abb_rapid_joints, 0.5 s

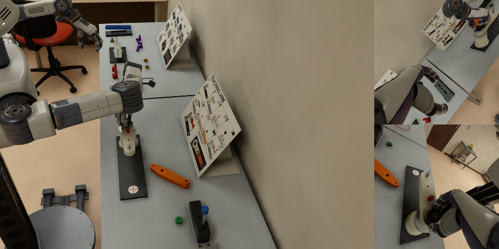R joints 91 2 -107 75 114 -106 -150, 456 -11 152, 1 0 -100, -73 -68 0, 32, tips 15 22 124, 24 68 126, 6 69 125, -10 41 66, -22 39 59. L joints 88 98 -76 116 107 -65 -18, 421 410 305, 0 0 -100, -82 58 0, 65, tips 15 -7 125, 24 -87 126, 7 -87 126, -10 -41 66, -22 -39 60. Torso joints 732. Base. Camera 146 -1116 1119, 37 66 -65, 90 -44 6
T_ROB_R: MoveAbsJ [91.4,1.7,-107.3,75.3,113.8,-106.1,-150.2], vmax, fine, tool0;
T_ROB_R: g_MoveTo 31.8;
T_ROB_R: Set_thumb [14.9,21.6,124.4];
T_ROB_R: Set_index [24.1,68.1,125.6];
T_ROB_R: Set_middle [6.4,68.8,125.3];
T_ROB_R: Set_ring [-9.9,40.6,66.3];
T_ROB_R: Set_little [-21.6,39.4,59.2];
T_ROB_L: MoveAbsJ [88.4,98.2,-76.1,116.3,106.6,-65.4,-17.8], vmax, fine, tool0;
T_ROB_L: g_MoveTo 64.6;
T_ROB_L: Set_thumb [15.3,-7.0,124.6];
T_ROB_L: Set_index [24.0,-86.6,125.6];
T_ROB_L: Set_middle [6.7,-86.6,125.5];
T_ROB_L: Set_ring [-9.8,-40.7,65.6];
T_ROB_L: Set_little [-21.6,-39.1,59.7];
Set_torso [731.7];
Set_base [0.0,0.0,0.0];

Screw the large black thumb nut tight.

T_ROB_R: MoveAbsJ [89.1,9.8,-103.9,74.7,125.2,-94.2,-120.0], vmax, fine, tool0;
T_ROB_R: g_MoveTo 13.4;
T_ROB_R: Set_thumb [15.9,40.6,120.3];
T_ROB_R: Set_index [22.4,60.7,123.3];
T_ROB_R: Set_middle [6.0,62.0,123.0];
T_ROB_R: Set_ring [-9.9,40.6,61.4];
T_ROB_R: Set_little [-20.1,39.4,55.0];
T_ROB_L: MoveAbsJ [88.4,98.3,-76.1,116.4,106.6,-65.4,-17.8], vmax, fine, tool0;
T_ROB_L: g_MoveTo 64.5;
T_ROB_L: Set_thumb [15.5,-7.2,124.6];
T_ROB_L: Set_index [24.0,-86.8,125.6];
T_ROB_L: Set_middle [6.6,-87.5,125.5];
T_ROB_L: Set_ring [-9.8,-40.6,65.3];
T_ROB_L: Set_little [-21.3,-38.8,59.3];
